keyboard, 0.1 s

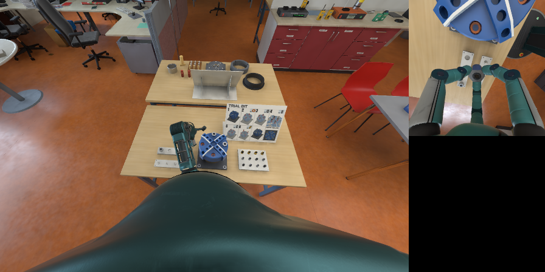R -91 727 408, 0 100 0, -31 0 -95, 23, tips 0 -20 152, 17 10 152, -16 10 152. Camera 964, 0 85 53, 100 0 0

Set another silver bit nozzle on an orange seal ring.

> d17 s9 x15
